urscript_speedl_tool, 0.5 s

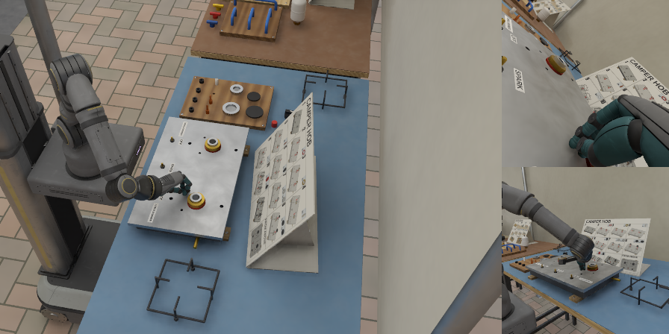R -155 1174 919, 32 93 18, 76 -37 53, 0, tips 13 42 101, 19 39 104, 4 38 101. Base. Camera 1229, 2 76 65, 100 -3 0

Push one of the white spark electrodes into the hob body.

speedl(in_tool([-0.001, 0.010, -0.033, 0.10, 0.01, 0.00]), a=5)
rq_move(255)
set_thumb([-0.006, -0.034, 0.019])
set_index([0.005, 0.023, 0.009])
set_middle([0.000, 0.020, 0.010])
set_base([0.000, 0.000, 0.000])
